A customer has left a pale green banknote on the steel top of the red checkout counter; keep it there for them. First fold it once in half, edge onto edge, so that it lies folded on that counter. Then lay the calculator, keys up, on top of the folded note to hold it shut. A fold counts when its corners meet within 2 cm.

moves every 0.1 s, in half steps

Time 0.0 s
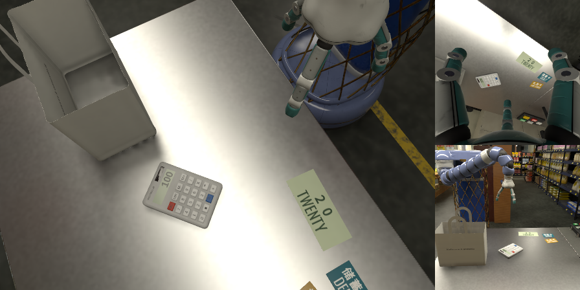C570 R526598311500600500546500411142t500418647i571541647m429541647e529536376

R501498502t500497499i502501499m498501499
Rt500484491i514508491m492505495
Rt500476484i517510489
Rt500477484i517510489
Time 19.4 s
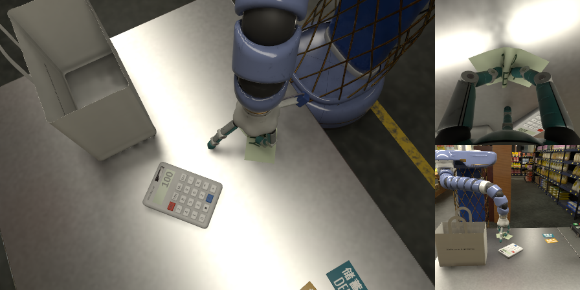C570 R507666312502600500473500404071t500483645i513509646m416549639e517577375

Rt500494503i499499501
Rt500492504
Rt500490505
R501496502t500488505
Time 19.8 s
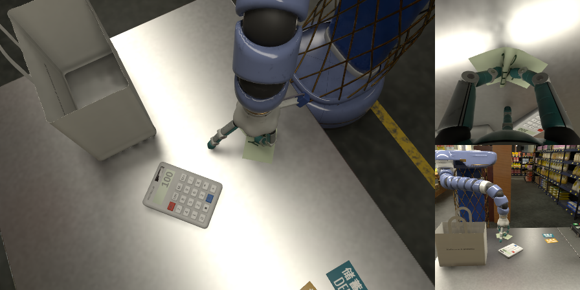C570 R507665312501600500473501404069t500483646i511507646m416549639e517577375

R501488504500500503500t500487505
R501480504
R501472504500500503500t500498500
R501470502500500503500t500507497e499502506
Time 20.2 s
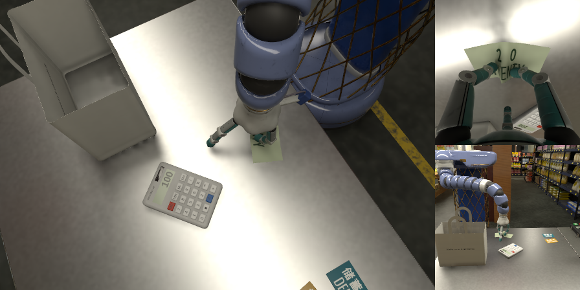C570 R507663312500600501473501404077t500471651i512508646m416549639e517574375

R501478502t500509497e501510504
Rt500506497e500512503
hold
Rt500501499
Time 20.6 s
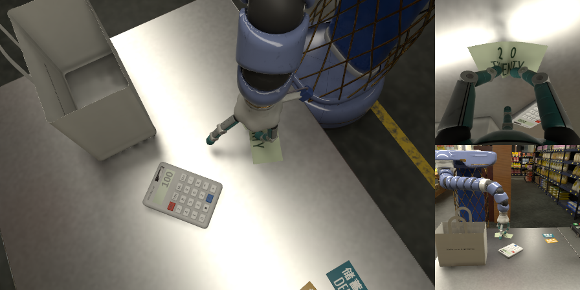C570 R507660312499600501473500404071t500480647i512508646m416549639e517574376

R501498502t500501500
hold
R503494500
R503492500499500498500
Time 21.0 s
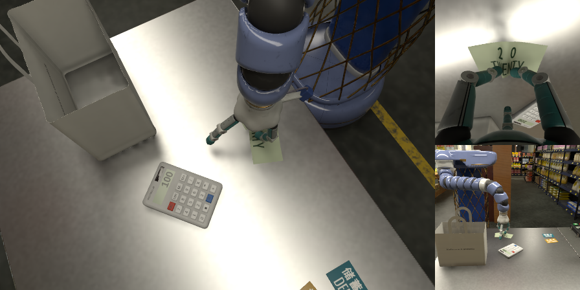C570 R507660312499600500473500404071t500481647i512508646m416549639e517574376

R504490499
hold
hold
hold
Rt500495500i502500500
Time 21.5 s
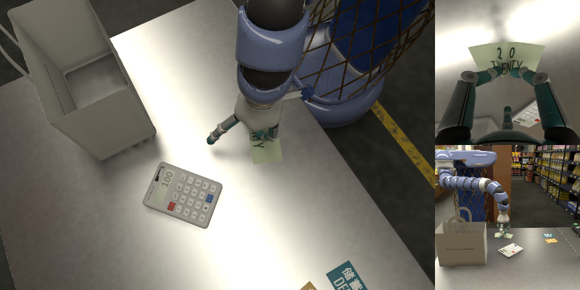C570 R507659312500600500473500404071t500481647i512508646m416549639e517574376

Rt500489500i509504500
Ri508504499
Ri509505500
Ri509505501
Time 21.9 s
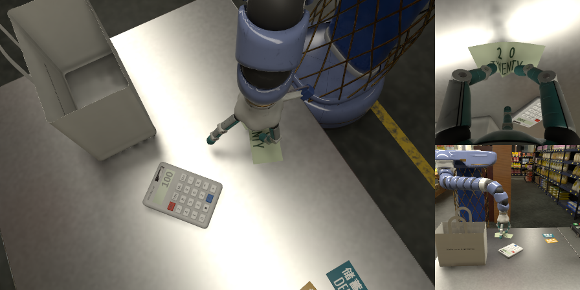C570 R507659312500600500473500404084t500470647i521512646m416549639e517574376

Ri507504501
hold
hold
hold
R510508500500498500500
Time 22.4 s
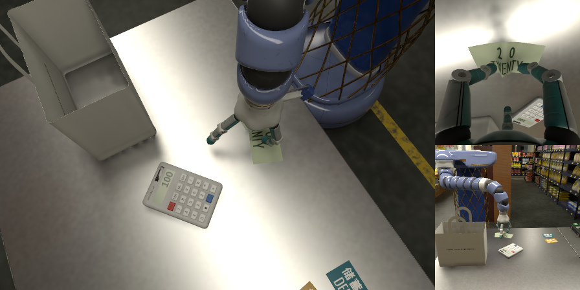C570 R507659312500600500473500404089t500470647i526515647m416549639e517574376

R518518501
R518530501500496500500
R513532500
R507524502
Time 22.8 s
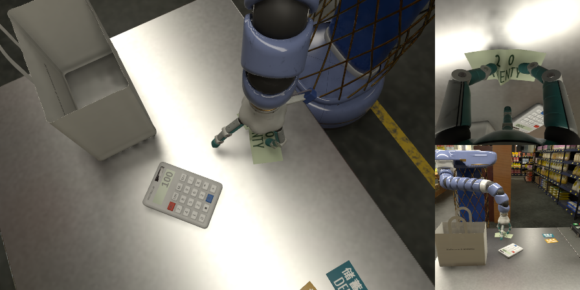C570 R510663312500600500475500403089t500470647i526515647m416549639e518577376

R504510502
hold
hold
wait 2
R501502502
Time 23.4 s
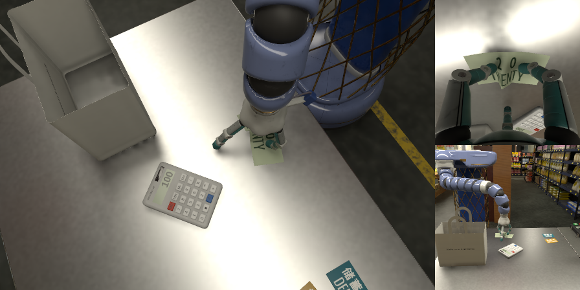C570 R510665312500600500475500403089t500470647i526515647m416549639e519578376

R501504502
R501508502
R501508502
hold
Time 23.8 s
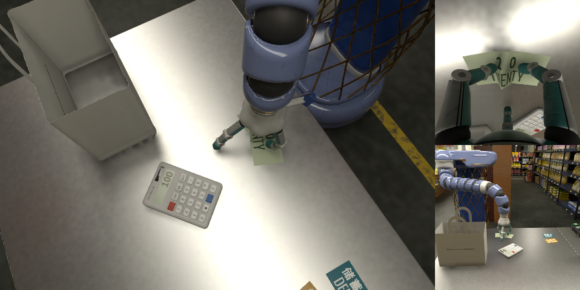C570 R510665312500600500475500403089t500470647i526515646m416549639e519578376

hold
Rt500499500
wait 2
Rt500501501
Rt500512502i492496501
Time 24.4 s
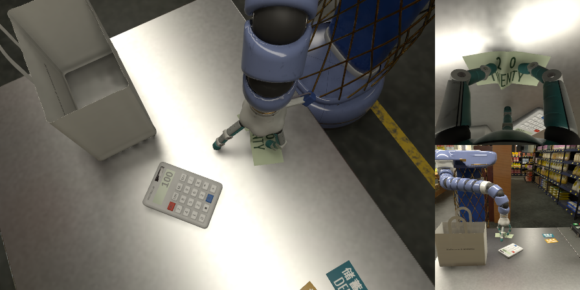C570 R510665312501600500475500403089t500470646i526515646m416549639e519578376

Rt500509504i492496502
Rt500509503i492495501
Rt500510501i491495499
Rt500516498i494496499
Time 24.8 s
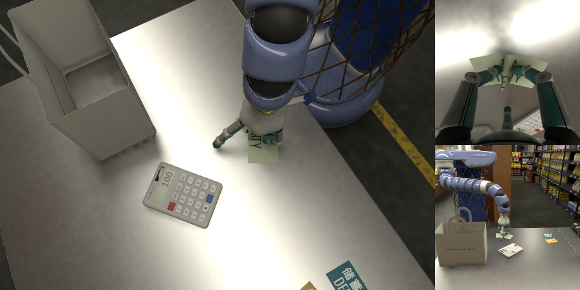C570 R510665312501600501475501403072t500483650i516509647m416549639e519578375

Rt500519493
Rt500514491
Rt500499496
Rt500491501i502501502
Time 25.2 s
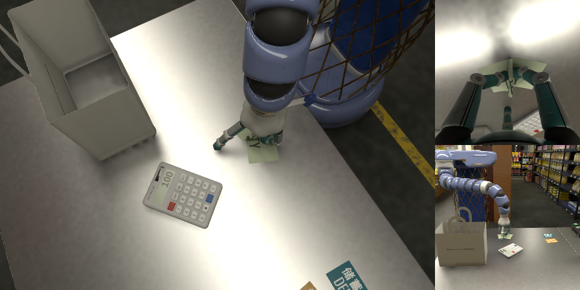C570 R510666312500600500475500403061t500495643i512507645m416549639e519579375

Rt500490503i504503502
Rt500492503i503502502
Ri504503503
Ri502502502
R501498502500500500500
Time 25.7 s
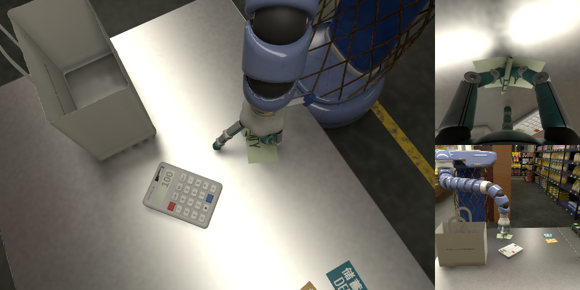C570 R510665312500600500475500403067t500486646i512506646m416549639e519578376

R501494502i501501501
R501488502501502502500
R502480503
R502474503
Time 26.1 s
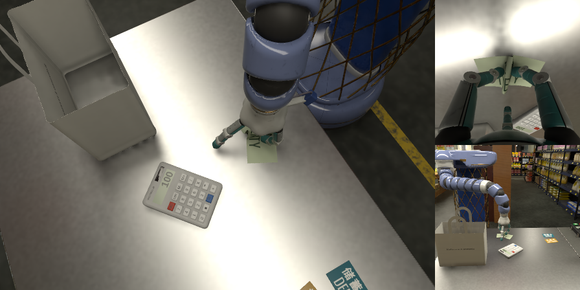C570 R510663312500600500474500403069t500485646i513507647m416549639e519577376

R501472502
R501474502
R503482500
hold
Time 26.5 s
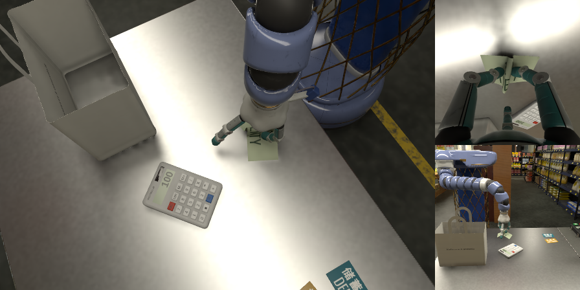C570 R510659312500600500474500403069t500485646i513507647m416549639e519574376

hold
hold
Rt500508500i491495498
Rt500511498
hold
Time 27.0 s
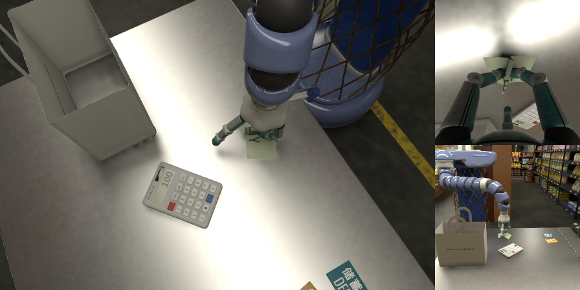C570 R510659312500600500474500403061t500491646i508504646m416549639e519574376

Ri496498498
hold
hold
Rt500503499
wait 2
R501488502497498500500
R501474502493494498500
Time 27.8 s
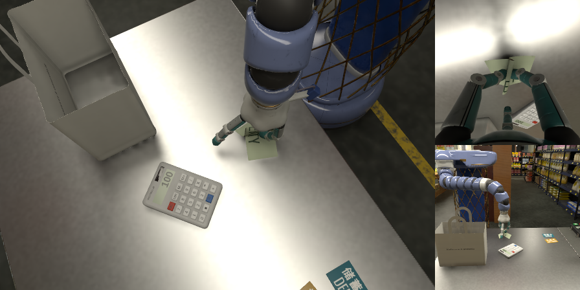C570 R510659312500600500475500403059t500493646i507505646m416549639e519574376

R500458503488488497500
R500452503482480494500
R504460502477470490500
R507472502473460485500
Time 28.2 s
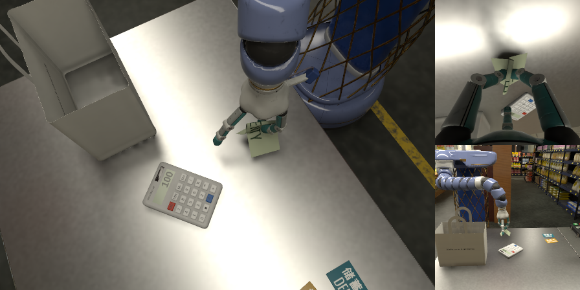C570 R510652312504599489488490401060t500493646i507505646m416549639e514573384

R507486502471454482500
R506488501470452481500
R507492502470452481500
R508494501470452481500
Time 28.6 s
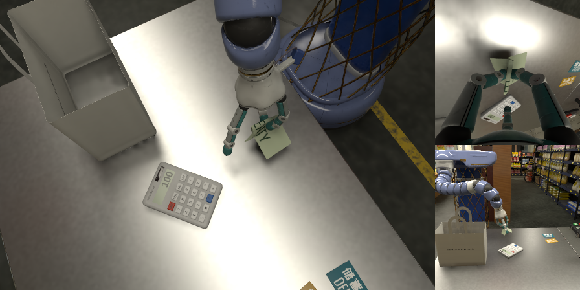C570 R512649311520595476514473405060t500493646i507505646m416549639e507582394

R508500501470456475500
R506506501470460468500
R504508502469464463500
R505512504470466462500
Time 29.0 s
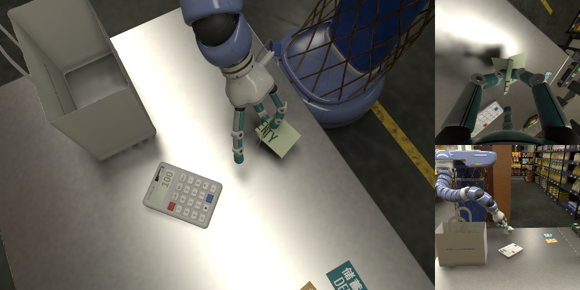C570 R514650311543584467529452417060t500493646i508505646m416549639e499596398

R507510502474472467500
R504508502480478475500
R503504500488488484500
R504500499494494492500
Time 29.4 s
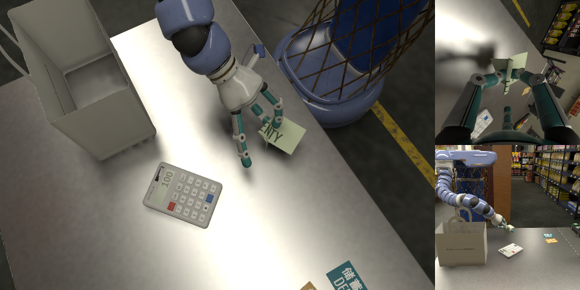C570 R514651312559573464531439427060t500493646i508505646m416549639e492604400

hold
R503498500
hold
R501500502499500498500
R500502503497500492500
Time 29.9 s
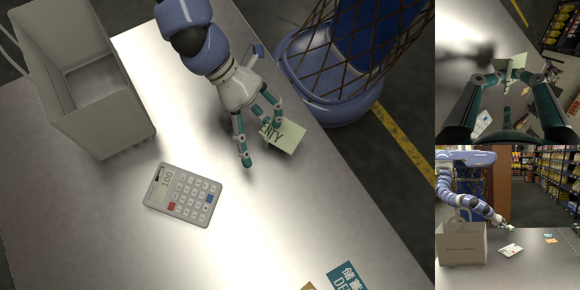C570 R515651311560572464530439427060t500493646i508505646m416549639e491605400

R495508504491500485500
R491516507486500475500
R485524509485500471500
R478528514
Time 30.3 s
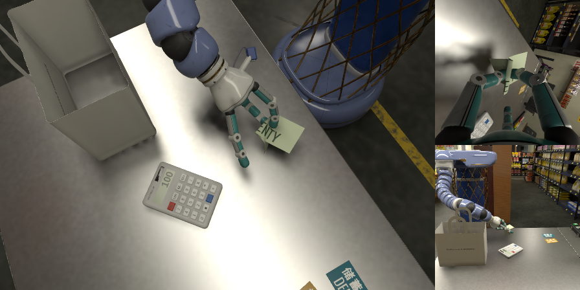C570 R513653312568562460522431432060t500493646i508505646m416549639e487611403

R474530515
R471530518501500502500
R472530517503500508500
R477524516509500518500
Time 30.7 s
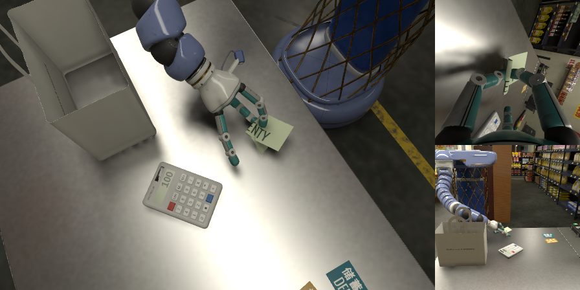C570 R508658315569559459521429432060t500493646i508505646m416549639e483614406

R485518509517500528500e511456489
R492512506522500538500e524430479
R494510505526498546500
R495508504527498548500
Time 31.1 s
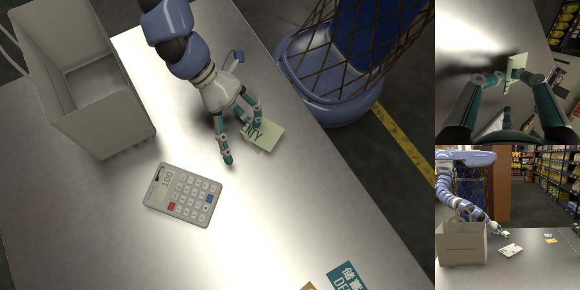C570 R505662317556576467533443425060t500493646i508506646m416549639e486606403

R497506502527498548500e547414456
R500508503527498548500e563446451
R503506500526498546500e571458447
R503506498526500546500e575462444
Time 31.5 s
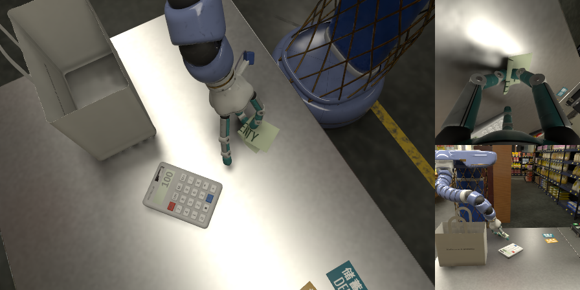C570 R504664317533592481547466419060t500493646i508506646m416549639e496595395

R506508498526500543500
R506506498524500540500
R504502499519500534500t500502499
R503504500514500525500t500503499
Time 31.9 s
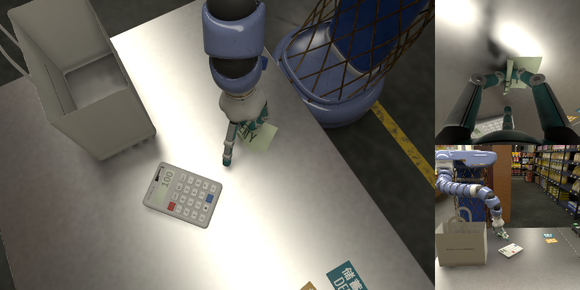C570 R503666317510599494552490415059t500495645i508507646m416549639e507585386

hold
R503502500
Rt500502499
Rt500501499
